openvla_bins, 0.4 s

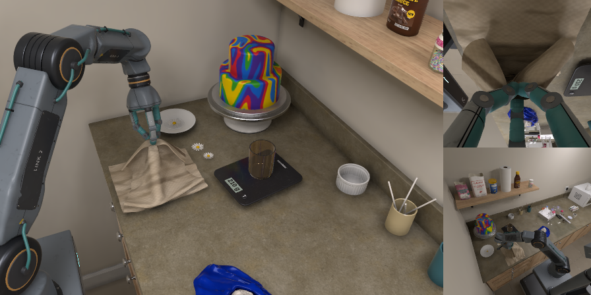R -196 -24 1161, 16 95 28, 98 -11 -16, 0, tips 0 -4 148, 4 5 149, -10 6 147. Camera 844, 1 -78 -62

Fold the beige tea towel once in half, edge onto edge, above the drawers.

128 128 128 128 128 128 72 128 128 128 128 128 128 128 128 128
